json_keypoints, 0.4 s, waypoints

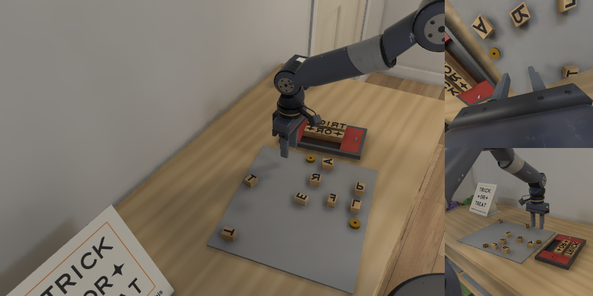R 623 171 866, -1 -1 -100, -18 98 -1, 41. Camera 138 851 1553, 58 -52 -63, -71 -70 -7
{"arm": {"points": [623.9, 171.8, 985.9, 628.7, 140.7, 866.1, 617.9, 201.1, 865.7]}}

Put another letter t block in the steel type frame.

{"arm": {"points": [650.4, 290.4, 981.3, 650.2, 260.8, 861.4, 650.7, 319.1, 861.2]}}
